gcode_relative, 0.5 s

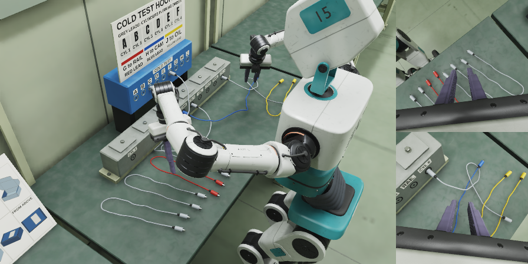R 451 -327 136, 23 -35 -91, -84 -54 0, 30. L 370 347 200, -32 19 -93, 50 86 0, 27. Base. Camera -123 986 1103, 40 -61 -68, -83 -56 1

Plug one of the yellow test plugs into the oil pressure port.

T1 G91 G1 X-24.7 Y-96.4 Z-23.9 A0.0 B0.2 C-17.7 S33.7
